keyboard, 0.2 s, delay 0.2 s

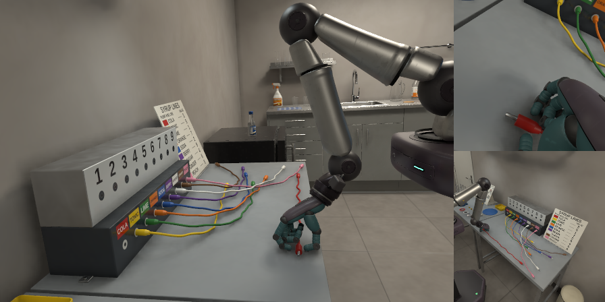R 141 419 733, -6 96 -27, -98 0 20, 15, tips 17 26 107, 17 68 107, 7 44 74, -10 40 66, -21 39 60. Base. Camera 416, -1 21 98, 100 7 0

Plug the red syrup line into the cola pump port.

> x9 index 0 -5 0
